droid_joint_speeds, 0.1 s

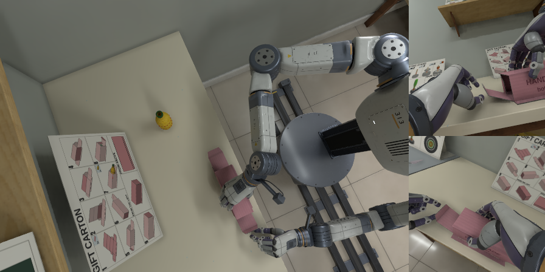R joints 75 28 -80 96 50 -62 74, 610 12 61, -2 34 -94, 100 10 1, 63, tips 16 12 124, 21 91 128, 4 88 125, -12 88 121, -28 90 108. L joints 2 14 -10 111 16 -18 23, 603 142 38, 72 -46 -52, -64 -15 -76, 12, tips 15 -28 124, 15 -65 125, 7 -44 74, -10 -40 66, -21 -39 60. Torso joints 592. Camera 692 -109 989, -6 -15 -99, -92 40 0

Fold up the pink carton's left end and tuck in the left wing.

[0.00, 0.00, 0.00, 0.00, 0.00, 0.00, 0.00, 0.50, 0.000, 0.000, 0.000, 0.000, 0.000, 0.000, 0.000, 0.000, 0.000, 0.000, 0.000, 0.000, 0.000, 0.000, 0.000, -0.02, -0.04, 0.01, -0.02, -0.02, 0.07, 0.00, 0.88, 0.000, 0.000, 0.000, 0.000, 0.000, 0.000, 0.000, 0.000, 0.000, 0.000, 0.000, 0.000, 0.000, 0.000, 0.000, 0.000]
